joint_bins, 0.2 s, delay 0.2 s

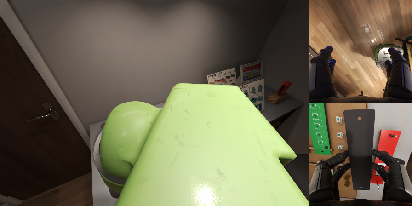R joints 79 -41 62 93 120 146 -75, 134 -474 75, -1 -3 -100, -46 89 -2, 51, tips 18 -33 146, 18 34 146, -18 34 146, -18 -33 147. L joints 43 21 41 56 107 162 154, 455 547 160, 0 0 -100, 0 -100 0, 126, tips 18 74 147, 18 -74 147, -18 -74 147, -18 74 147. Torso joints 721. Base. Head -85 40. Camera 39 -83 778, 7 -77 -64, -100 -9 0

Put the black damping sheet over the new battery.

127 126 127 131 128 127 131 72 128 128 128 128 128 128 128 128 128 128 128 128 128 128 128 128 128 128 128 255 128 128 128 128 128 128 128 128 128 128 128 128 128 128 128 128 128 128
